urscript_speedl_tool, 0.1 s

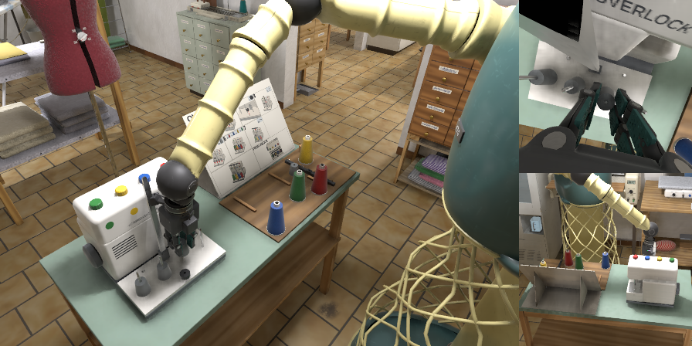R -205 687 605, -13 98 12, 68 0 73, 26. Camera 794, 0 61 79, 100 0 0

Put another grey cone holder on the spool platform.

speedl(in_tool([-0.014, 0.000, 0.095, 0.00, 0.00, 0.00]), a=5)
rq_move(210)
